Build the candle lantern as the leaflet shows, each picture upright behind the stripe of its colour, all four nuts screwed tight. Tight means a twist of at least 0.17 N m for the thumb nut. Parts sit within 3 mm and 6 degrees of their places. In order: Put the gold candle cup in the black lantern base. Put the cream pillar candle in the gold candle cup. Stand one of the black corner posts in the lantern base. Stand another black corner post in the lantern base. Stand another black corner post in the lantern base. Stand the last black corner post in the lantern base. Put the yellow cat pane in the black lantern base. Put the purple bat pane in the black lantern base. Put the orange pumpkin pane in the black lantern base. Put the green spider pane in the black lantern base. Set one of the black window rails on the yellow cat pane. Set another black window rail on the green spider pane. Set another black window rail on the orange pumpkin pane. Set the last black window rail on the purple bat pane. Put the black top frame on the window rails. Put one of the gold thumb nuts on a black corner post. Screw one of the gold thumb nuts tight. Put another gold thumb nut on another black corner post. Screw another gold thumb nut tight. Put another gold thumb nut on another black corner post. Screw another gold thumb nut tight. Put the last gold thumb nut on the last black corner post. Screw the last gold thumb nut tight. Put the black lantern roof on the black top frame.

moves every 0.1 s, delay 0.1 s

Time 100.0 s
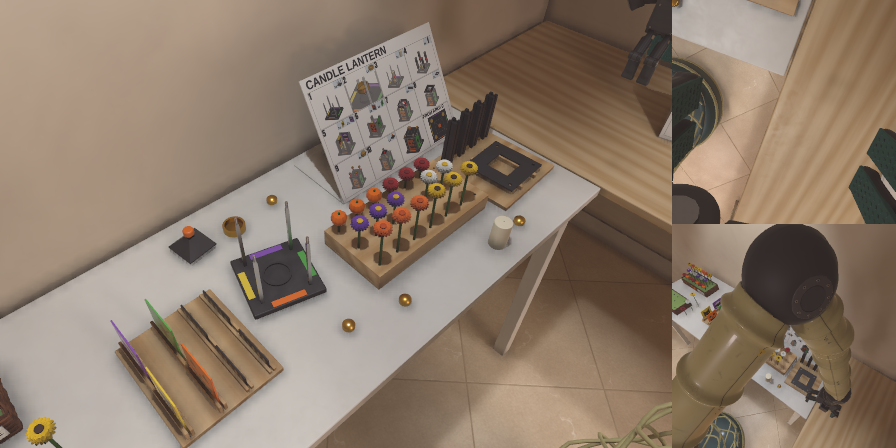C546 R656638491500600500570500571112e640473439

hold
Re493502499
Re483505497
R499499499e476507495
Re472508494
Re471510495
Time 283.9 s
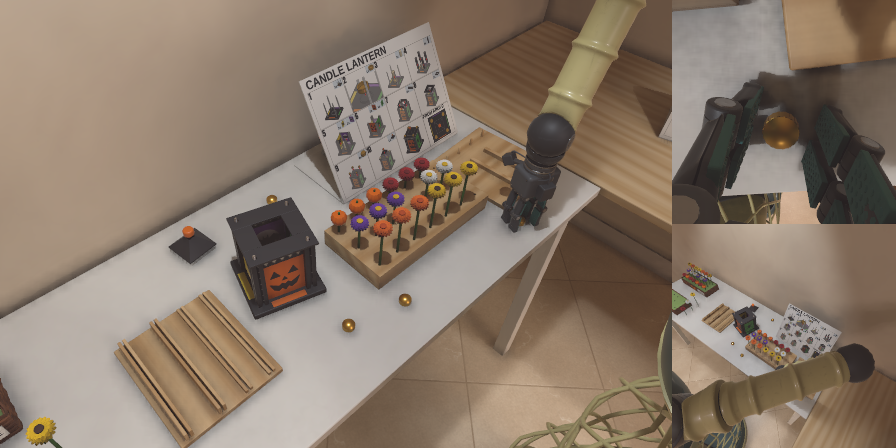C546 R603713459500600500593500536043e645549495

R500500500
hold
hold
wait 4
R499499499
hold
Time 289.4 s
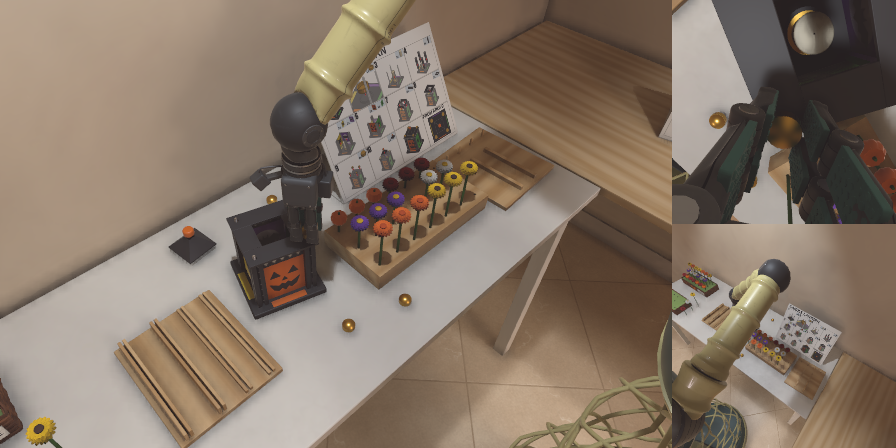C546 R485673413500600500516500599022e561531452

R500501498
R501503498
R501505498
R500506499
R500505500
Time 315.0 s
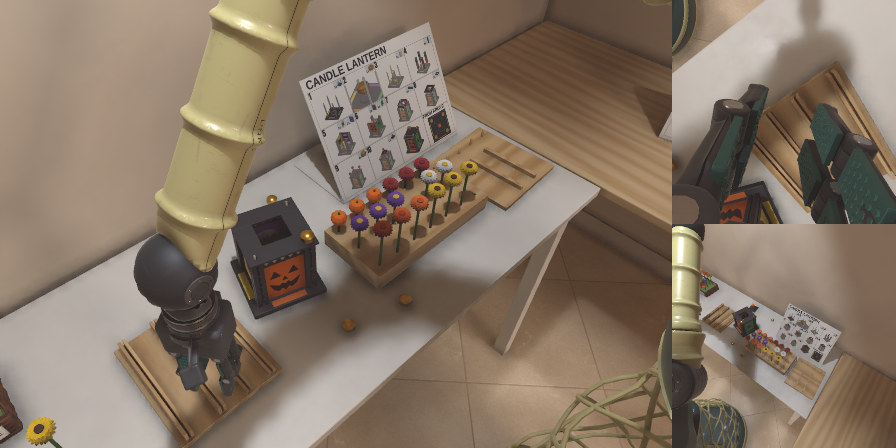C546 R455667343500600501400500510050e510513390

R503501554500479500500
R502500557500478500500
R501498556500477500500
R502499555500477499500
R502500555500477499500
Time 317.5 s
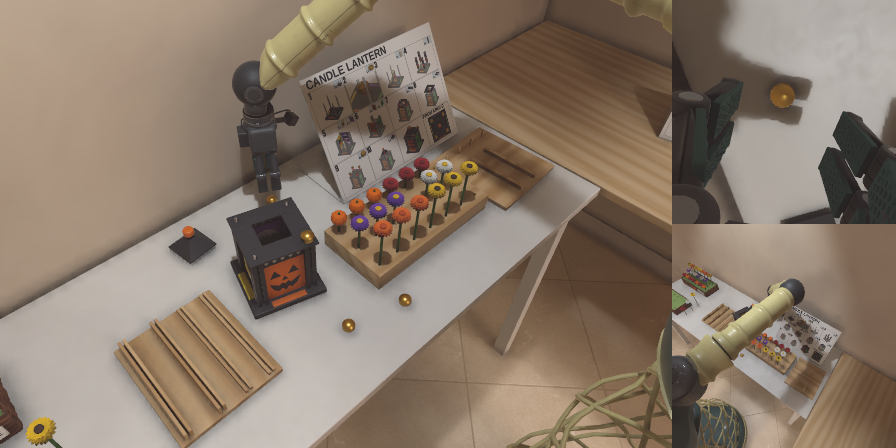C546 R458696476500600500524499403070e551561474

hold
hold
R500499499500500500500
hold
R500504499500500500473
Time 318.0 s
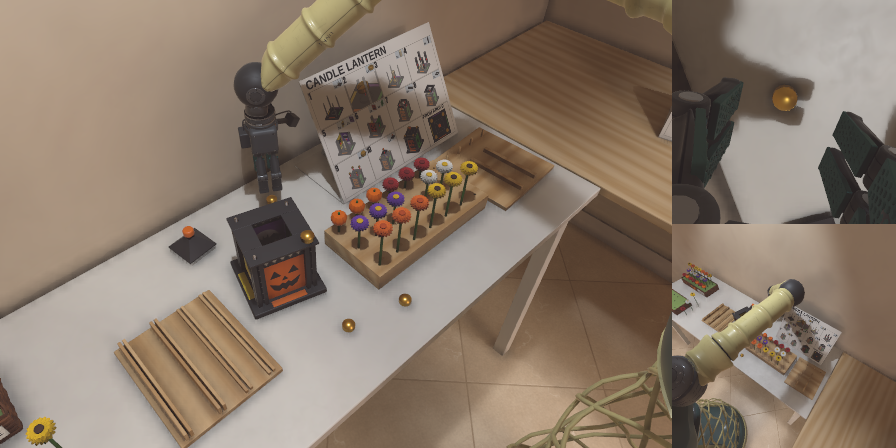C546 R458696476500600500524500403070e551561474

R501513499
R501524499
R501532500
R502531500
R502524499
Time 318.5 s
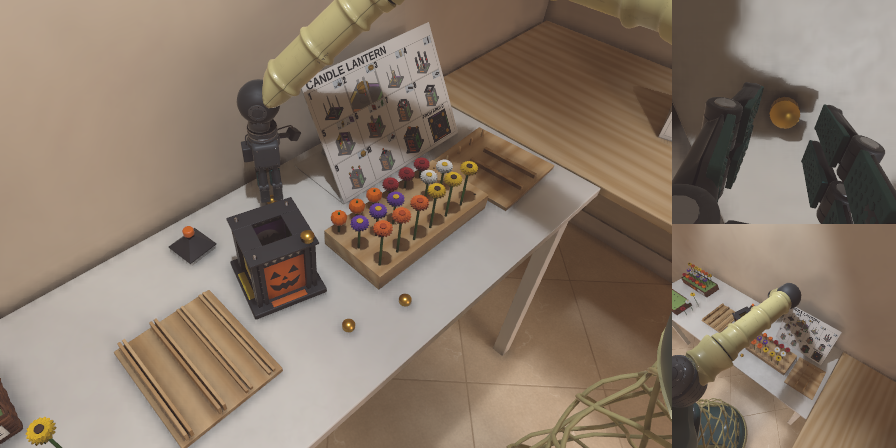C546 R459709476501600500524499403043e548570472

R501514499
R500506499
hold
hold
R501499500500500500469
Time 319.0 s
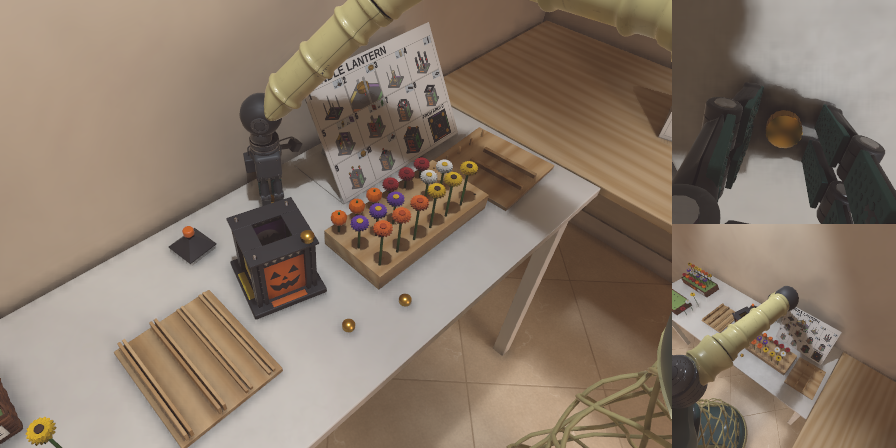C546 R459713476500600500524500403043e547573471

hold
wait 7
R500499499
hold
hold
R500484499
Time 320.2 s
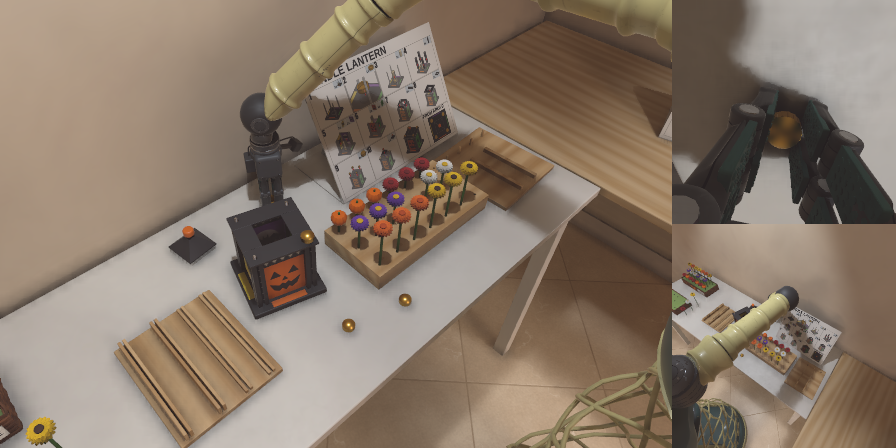C546 R459713476500600500524500403022e547572471

R500470499
R500463499e507472505
R500466499e506476504
R499478499e505486503
Re502496501
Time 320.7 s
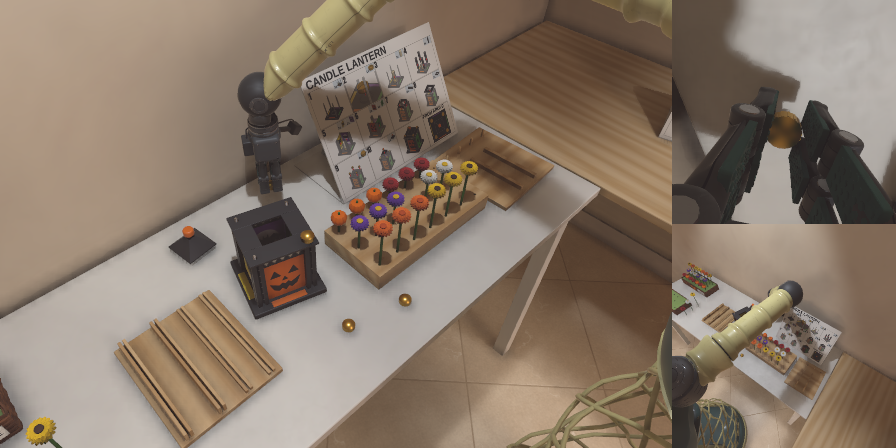C546 R459698476499600500524500403022e551561474

hold
hold
R502492494500488500500
R505485487500475500500
R507479482500465500500
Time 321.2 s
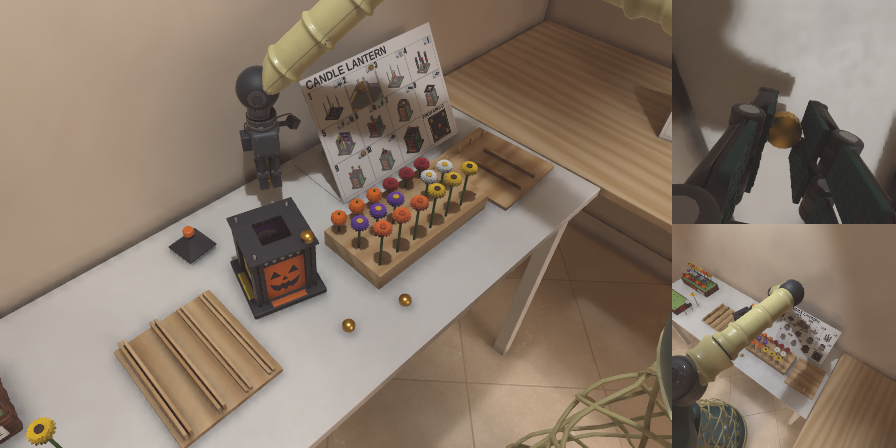C546 R460696474500600500536500407022e552559475

R508476478500458500500
R508475476500454500500
R507474475500453500500
R507474475500453499500
R508474475500453499500
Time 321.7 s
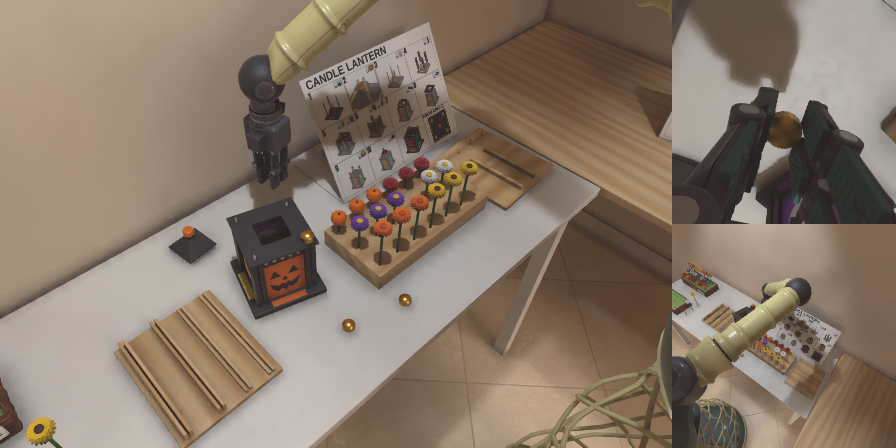C546 R464683462499600500593501463022e560552479

R507475476500454499500
R507476476500454499500
R508476477500454499500
R509478476499454500500
R508483476499453500500
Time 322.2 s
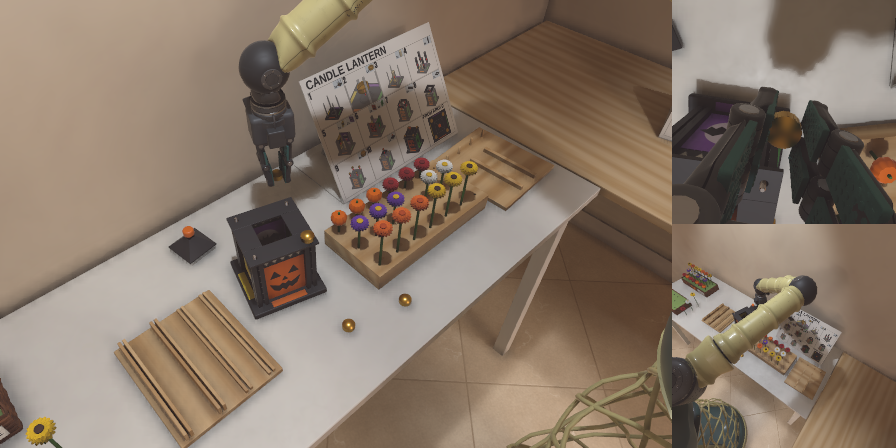C546 R469670450500600501588500548022e565547482

R508490476500453499500
R508495476500454499500
R508500477500456500500
R506509483500468500500
R503516491500482500500
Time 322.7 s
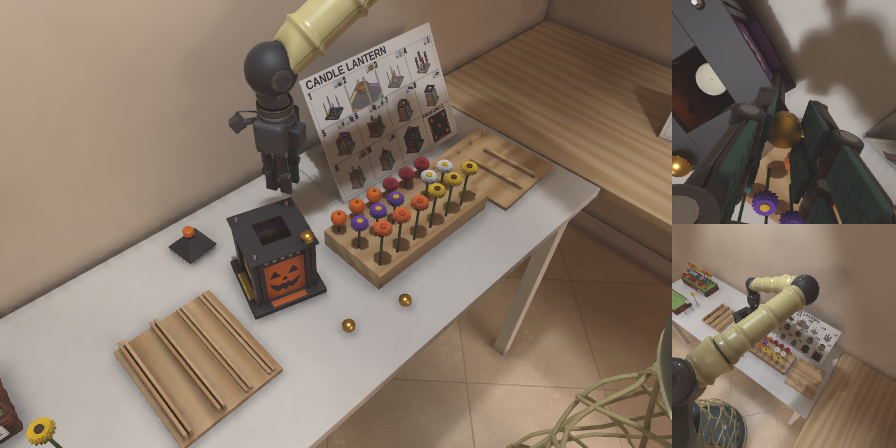C546 R473667437500600500521500598022e565546481

R500514496499492500500
R499508499
R500502500
R501501499
hold
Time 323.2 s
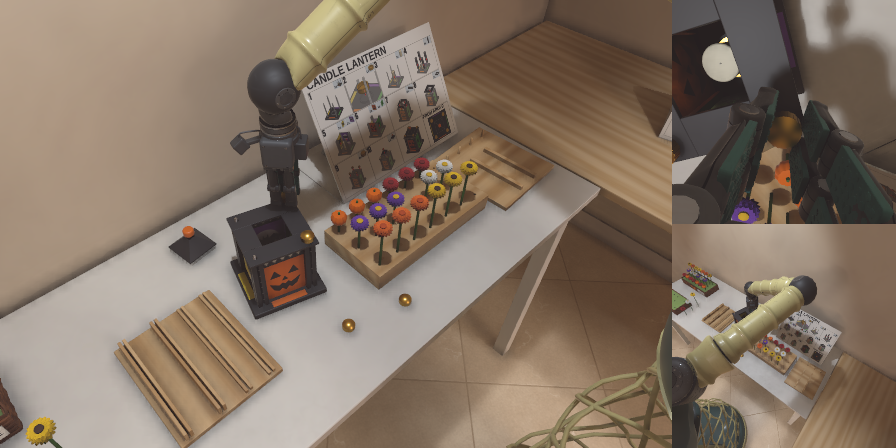C546 R473672436500600499511501599022e563548481

R500500499501500500500
hold
hold
R500500500
R499502500
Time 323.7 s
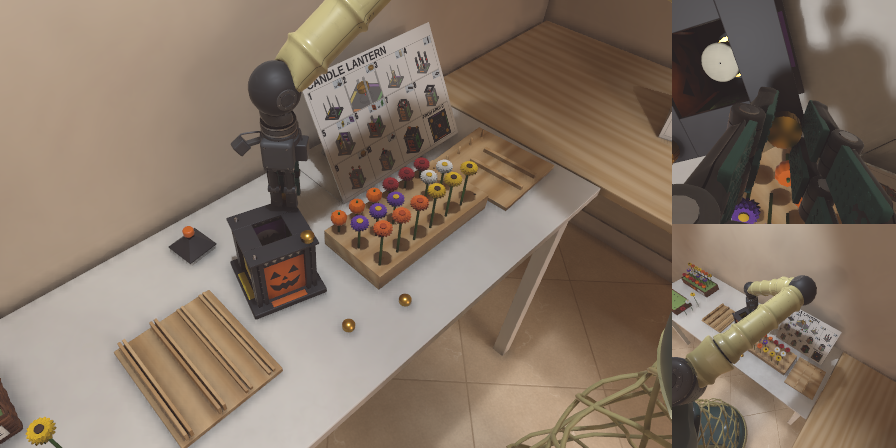C546 R473673436500600500511500599022e563548481

R499505499
R500506499
R500504500
hold
hold
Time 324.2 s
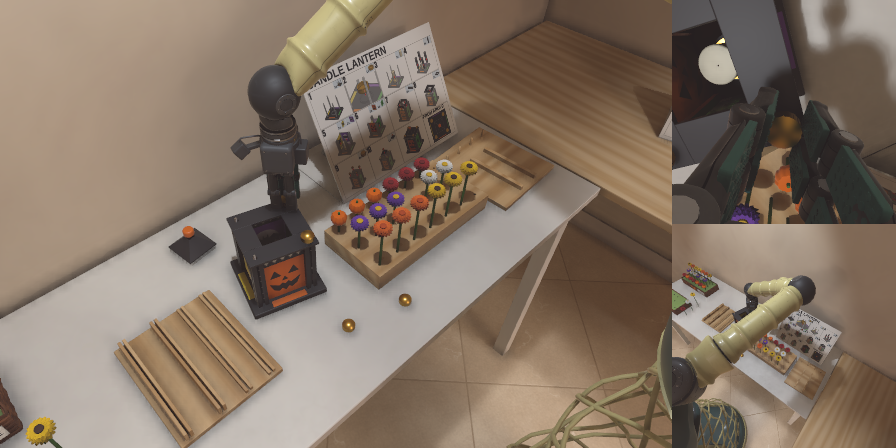C546 R473674436500600500511500599022e562549480

R500501500500521500500
R500501500500542500500
R500501500500550500500
R500501500500551500500
R500501500500551500500
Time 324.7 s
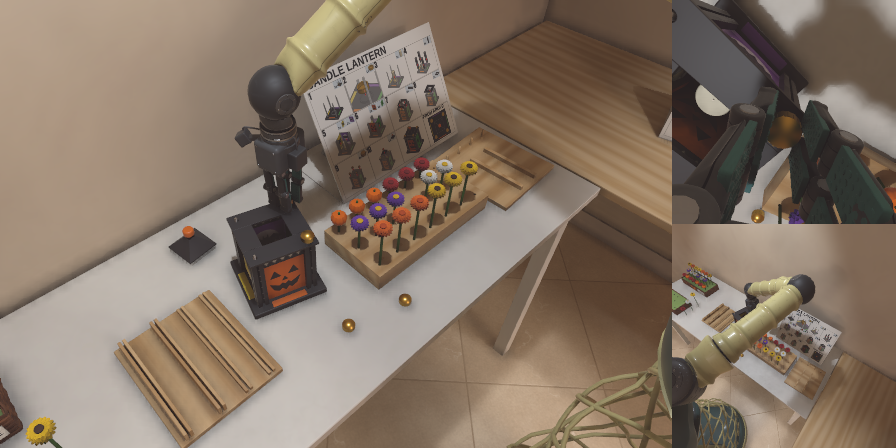C546 R473675436500600500571500570022e561548480

R500500500500551500500
R500500500500551500500
R500500500500550500500
R500500500500550500500
R500500499500551500500e499498499
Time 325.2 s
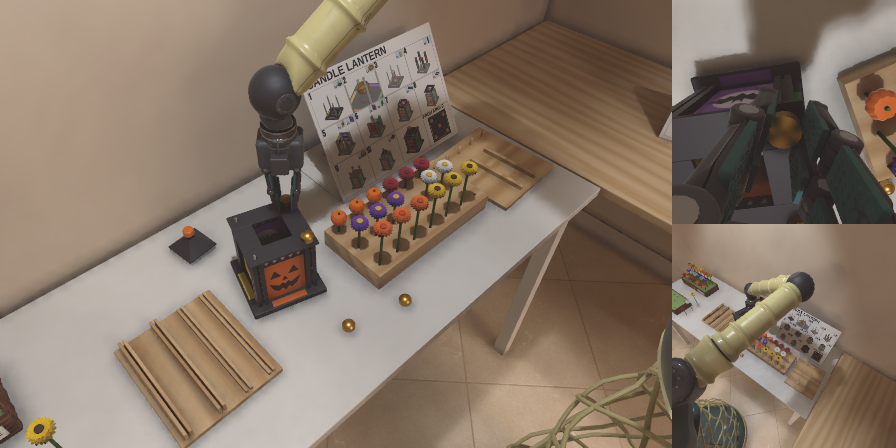C546 R473675436500600500599500483022e560545479

R500500499500551500500
R500500499500551500500e484476485
R500500499500552500500e473460473
R499500499501553499500
R500500500501553499500e487481485
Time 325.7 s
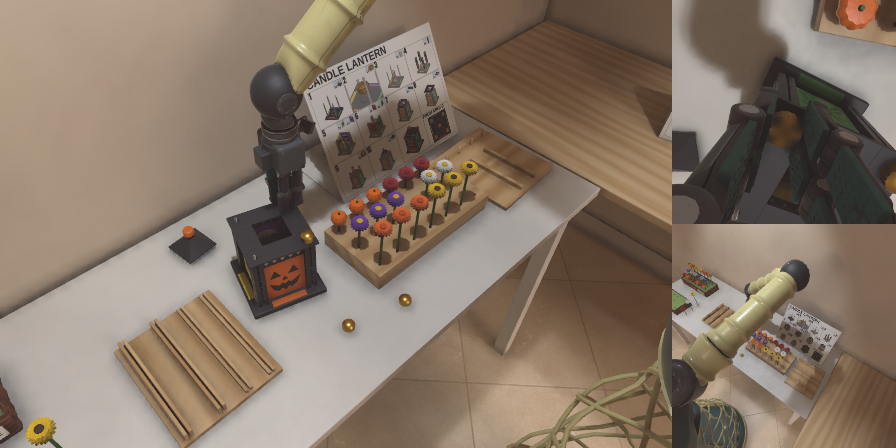C546 R473675436500600500540500408022e553534471

R500500500500552500500
R499500500500552500500
R500499500500552500500
R500499500500553500500
R500499501500553499500
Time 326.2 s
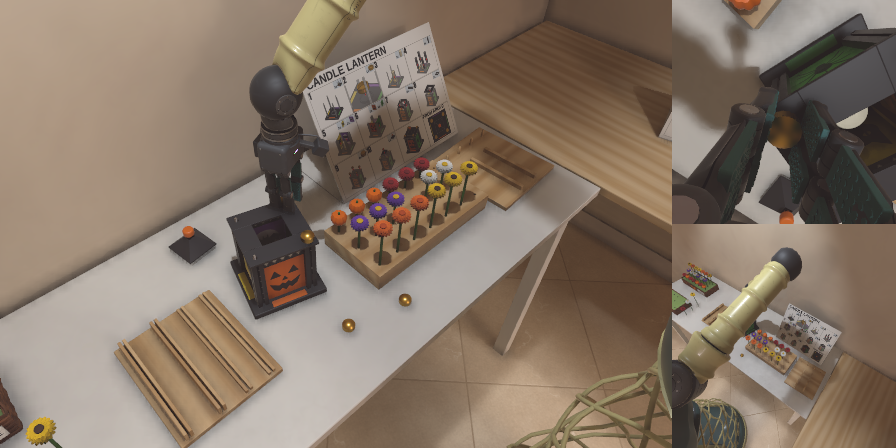C546 R473675436500600500445500417021e548527465

R500499500500554500500e485483480
R500500500501555500500
R500500500501555499500
R500500501501555500500
R500499501501555500515
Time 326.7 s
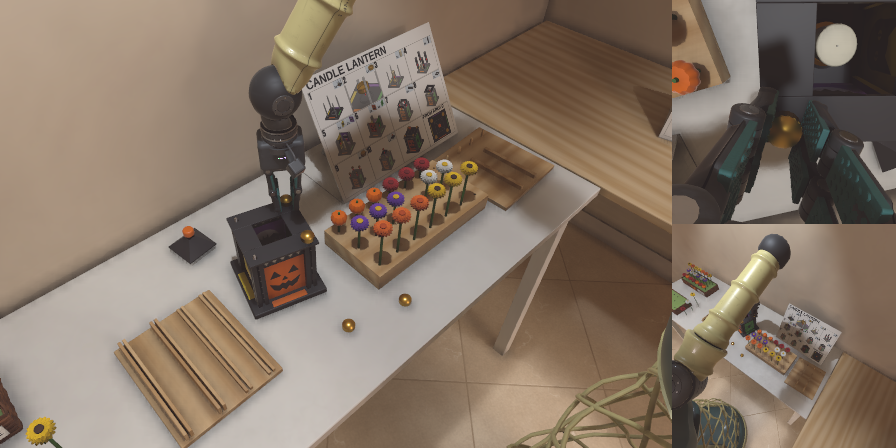C546 R473675436500600500400500505021e540519454

R500500501500527499511
R500500501501481499500
R501500500501453500500e512511518
R500499499500445500500
R499499498500444500500
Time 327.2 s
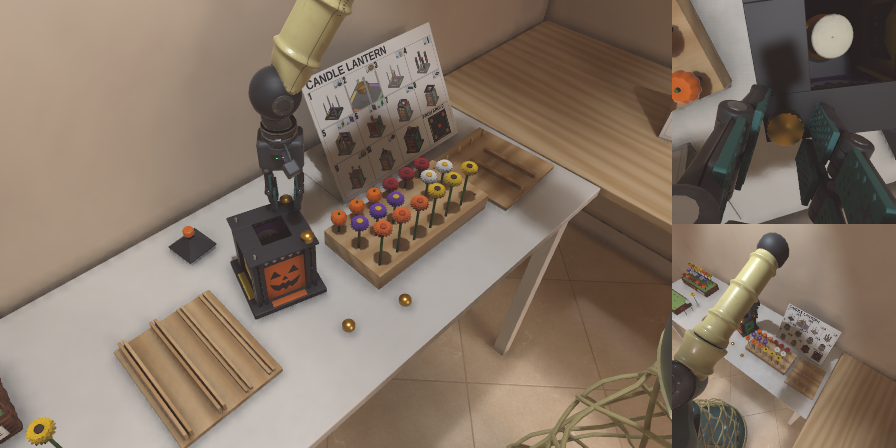C546 R473675436500600500403500475033e543521458

R499500498500445500500e513516519
R500500499500446500500
R500500500500447500500
R501500500499448500500
R501500500499447500500
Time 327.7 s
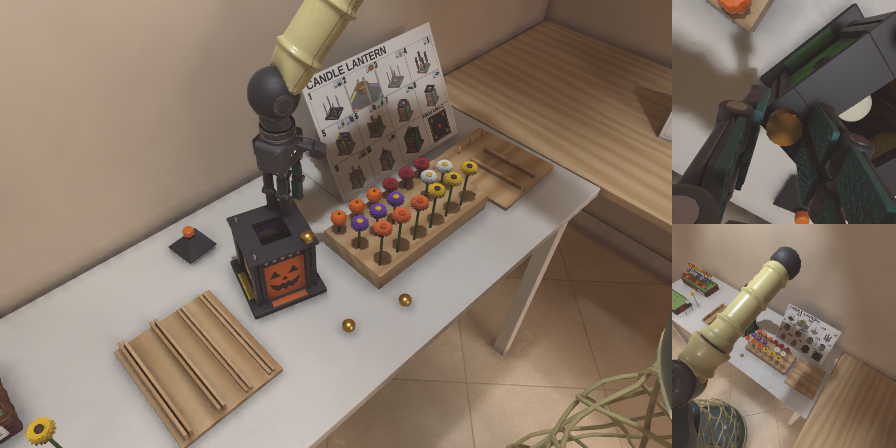C546 R473675436501600500471500404033e550530467

R500499499500447501500e509510510
R500499499500448500500
R500500498500448500500e510516512
R500500499500449500500
R500500500500450500500
